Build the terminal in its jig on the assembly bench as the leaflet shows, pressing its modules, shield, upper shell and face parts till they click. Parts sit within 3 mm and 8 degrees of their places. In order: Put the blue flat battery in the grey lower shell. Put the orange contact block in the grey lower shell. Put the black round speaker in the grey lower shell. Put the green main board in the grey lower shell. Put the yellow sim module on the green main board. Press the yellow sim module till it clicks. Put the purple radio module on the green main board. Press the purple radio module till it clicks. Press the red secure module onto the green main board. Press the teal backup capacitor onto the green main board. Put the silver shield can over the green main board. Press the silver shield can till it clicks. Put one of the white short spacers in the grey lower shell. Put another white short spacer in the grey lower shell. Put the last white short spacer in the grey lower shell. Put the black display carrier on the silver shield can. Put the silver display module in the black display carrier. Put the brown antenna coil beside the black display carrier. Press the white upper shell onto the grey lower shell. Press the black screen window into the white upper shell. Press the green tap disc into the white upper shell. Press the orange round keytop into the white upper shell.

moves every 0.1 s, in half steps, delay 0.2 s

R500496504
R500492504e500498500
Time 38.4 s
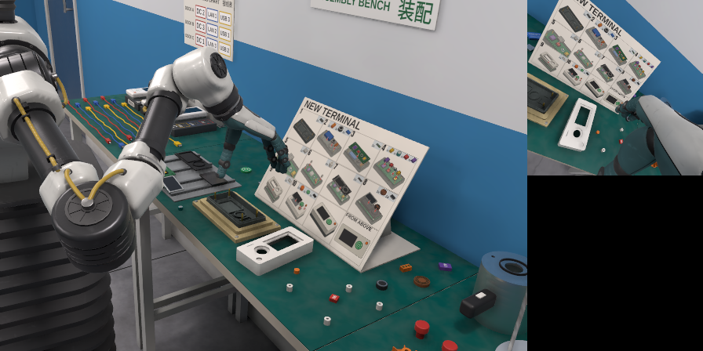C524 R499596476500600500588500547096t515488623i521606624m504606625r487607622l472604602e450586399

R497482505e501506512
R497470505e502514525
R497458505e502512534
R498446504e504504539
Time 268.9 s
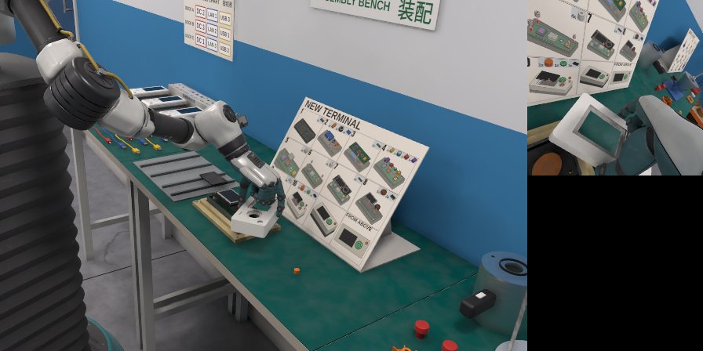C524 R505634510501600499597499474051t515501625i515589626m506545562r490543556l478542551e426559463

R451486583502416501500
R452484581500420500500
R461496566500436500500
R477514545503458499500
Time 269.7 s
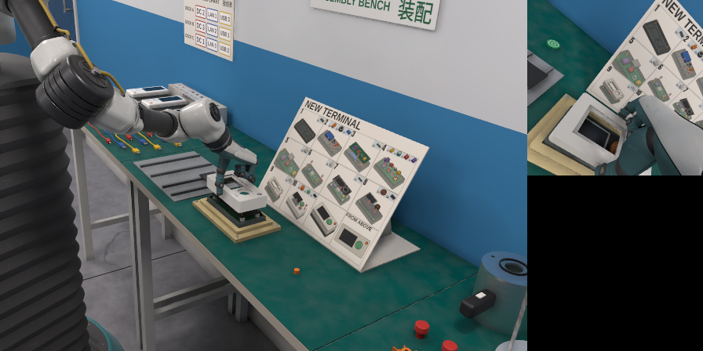C524 R491634535500600500583500556051t515501625i515589626m506545562r490543556l478542551e424558460

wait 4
R499498502
hold
hold
hold
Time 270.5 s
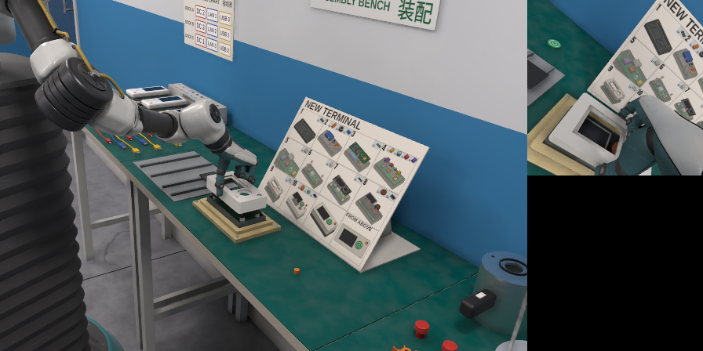C524 R491635535500600500583500556051t515501625i515589626m506545562r490543556l478542551e424559461

R500502504501498498500
R501510507
R499516506
R498516504
R499518502
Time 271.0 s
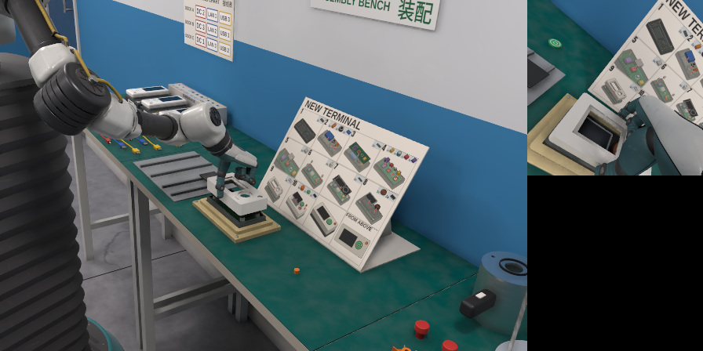C524 R491636535500600500582500557051t515501625i515589626m506545562r490543556l478542551e423561462

R499518502
R498512504
hold
R499496502
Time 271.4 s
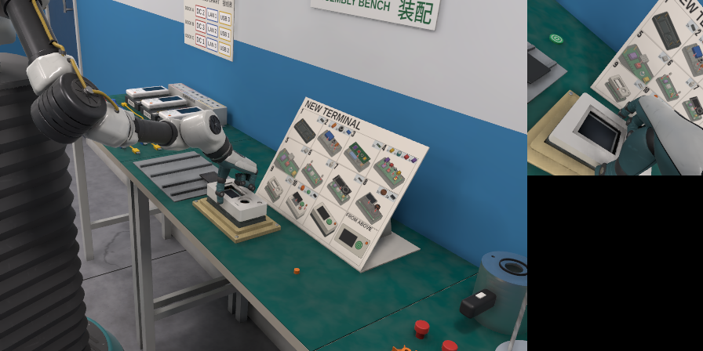C524 R491641535500600500582500557051t515501625i515589626m506545562r490543556l478542551e420566464

hold
hold
Rt500530498
R497500501
R497504501
